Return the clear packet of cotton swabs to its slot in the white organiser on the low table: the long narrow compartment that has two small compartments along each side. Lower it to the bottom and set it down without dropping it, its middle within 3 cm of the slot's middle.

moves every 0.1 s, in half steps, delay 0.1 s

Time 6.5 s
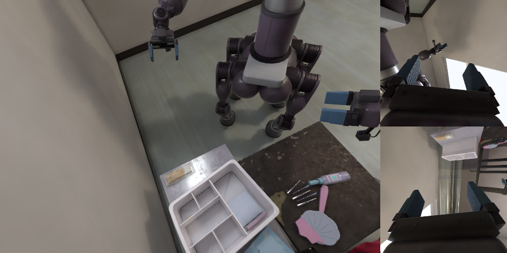C558 R455613402506540408598517513094e494569517 L581614329416531545447468422094e662591383

hold
R500504500 L500504500
R501514502502500499500e502506499 L501516502502500499500e506510498
R501528504e503514497 L501530504e512522495
R501542504503500500500e505522493 L501544504503500500500e516534494
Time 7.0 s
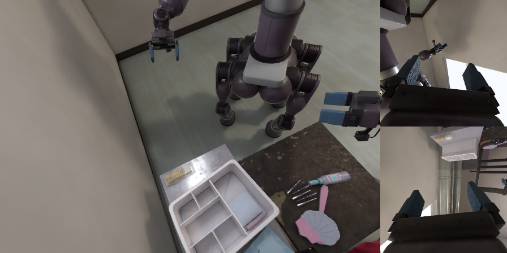C558 R455618403506541409598516514094e494571517 L582619330416531545446469421094e663593383

R501548502e508528491 L501550502e513538491
R501556502502500499500e511532485 L501560502502500499500e512540492
R501554502e513532484 L501556502502500499500e511540491
R500548500e511530485 L500548503e512540492
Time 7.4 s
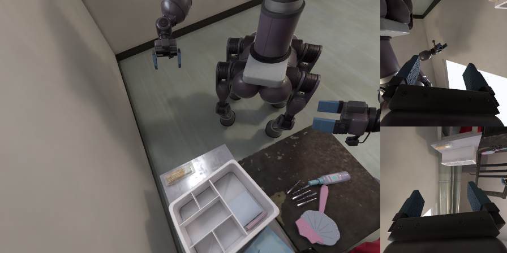C558 R456628403506542409598516514094e496577514 L582629330416531545446471421094e666601381

R501542502500500500500e511526488 L500542503e512540492
R501542502e512526487 L500542500e512540492
R498542501e511528485 L500544500e512540492
R500544500e513530484 L500544500e511540491
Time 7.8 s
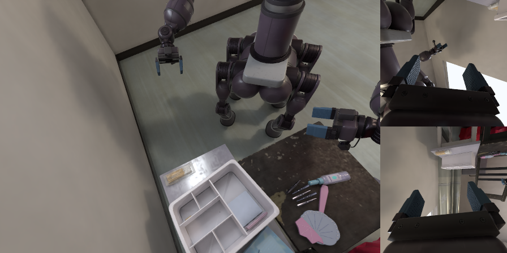C558 R456637404506542410598516514094e498582511 L582639331416531545446471421094e669610380

R500544500500500500500e513530484 L500544500e511538491
R502538499e511528485 L500540500e511536491
R500538500e511526485 L500538500e511534491
R499538498e511528485 L500538500e512534490
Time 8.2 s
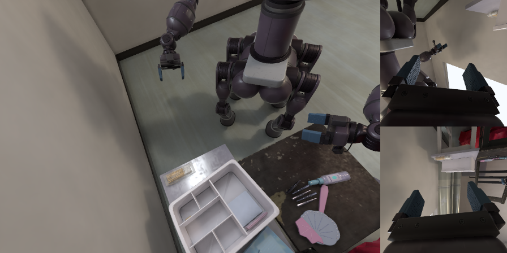C558 R456647404506542410598516514094e501588508 L582648331416531545446471421094e671617378

R499542498e511532482 L500540500e512534490
R499540498e511532482 L499538498e511534488
R500536497498500501500e511530485 L497534497498500501500e511532488
R499536496e510532484 L497536497e510532487
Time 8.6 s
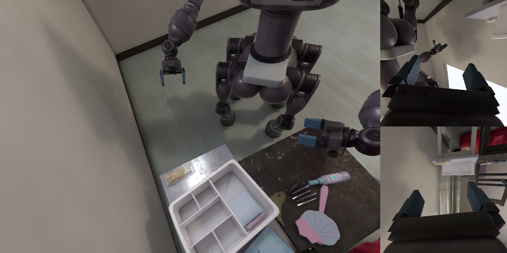C558 R456655403506542409598516514094e503595505 L582656331416531545446470421094e673624376

R499536496497500500500e510534484 L499534496498500501500e511530485
R499530496496500501500e508530485 L499528493498500501500e514526483
R499518496e508522491 L499516496497500503500e515518484
R498508494 L497506497e510506487
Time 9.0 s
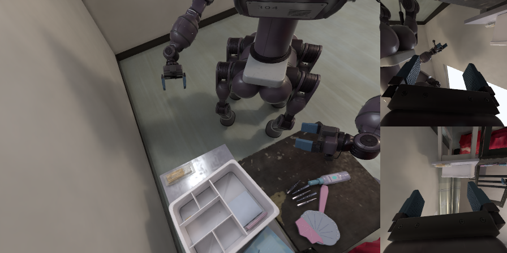C558 R455660402506540409598517514094e504600502 L582661329416531545447469422094e676629372

L499500498
L500500500
R501502502500500500500
hold
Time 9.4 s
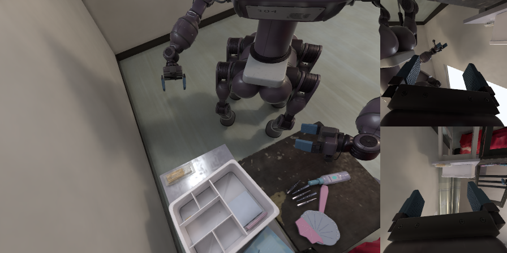C558 R455660402506540408598517514094e504601502 L581661329416530545447468422094e677629371

L498502501499500498480
L483498504492500499500
L462494511482502500500
L432490519469506500500
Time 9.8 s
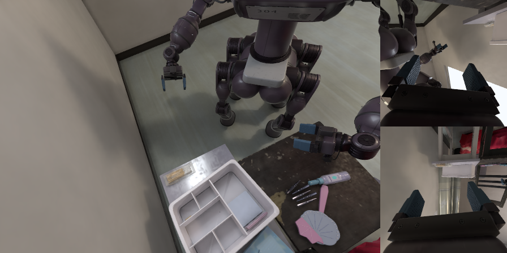C558 R455660402506540408598517513094e504601502 L578660330416533543446463424092e675630371

L409488520457508500500
L394488517452510499500
L391488514452512499500
L390488507451514498500e425542459
